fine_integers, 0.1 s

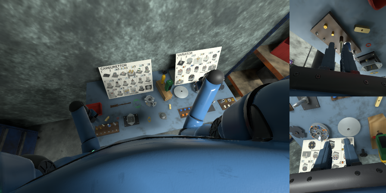R 406 -448 288, 27 -20 -94, 2 98 -20, 30. L 363 288 106, -23 -19 -96, 66 -75 -1, 18. Base. Camera 93 -13 931, 45 -9 -89, -20 -98 0
40626,-44835,28770,-107,28529,-2900,2995,36262,28841,10632,28215,10560,-4313,1751,0,0,0

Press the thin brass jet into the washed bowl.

40624,-44818,28774,-106,28529,-2900,2995,36470,29017,10610,27258,12747,-4036,1751,0,0,0
